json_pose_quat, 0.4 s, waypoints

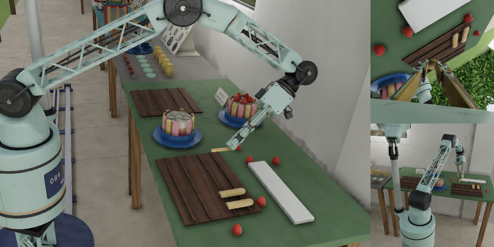R 796 91 106, -55 -48 -68, 11 -85 51, 25. Base. Camera 837 -995 743, -17 86 -47, 97 23 7
{"arm": {"position": [0.796, 0.091, 0.106], "rotation": [0.271, 0.917, -0.028, -0.291], "gripper": 0.025}, "base": [0.000, 0.000, 0.000]}

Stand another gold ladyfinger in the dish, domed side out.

{"arm": {"position": [0.760, 0.185, 0.128], "rotation": [0.334, 0.899, -0.223, -0.177], "gripper": 0.021}}
